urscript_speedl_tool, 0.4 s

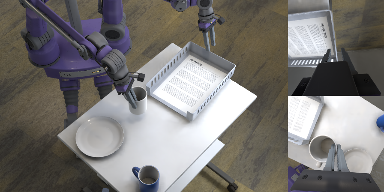R -65 1319 978, 29 95 -11, -34 0 -94, 7. L 276 1349 1328, 19 96 -22, 63 5 77, 34. Camera 2225, -2 79 61, 100 2 0

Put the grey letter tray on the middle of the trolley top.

speedl(in_tool([0.002, 0.000, -0.004, 0.01, 0.00, 0.00]), a=5) # right
rq_move(255) # right
speedl(in_tool([0.000, 0.000, 0.000, 0.00, 0.00, 0.00]), a=5) # left
rq_move(147) # left
